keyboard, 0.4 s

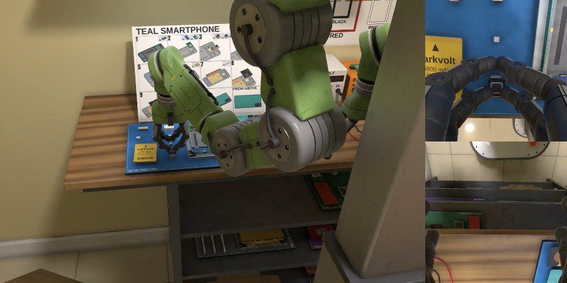R 346 553 792, 0 100 0, -98 0 -18, 126, tips 18 -74 147, 18 74 147, -18 74 147, -18 -74 147. L -106 641 932, -2 98 17, 99 0 14, 0, tips 18 5 146, 18 -6 146, -18 -11 147, -18 12 147. Camera 691, 1 56 83, 100 -2 0

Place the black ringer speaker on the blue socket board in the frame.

L> r13
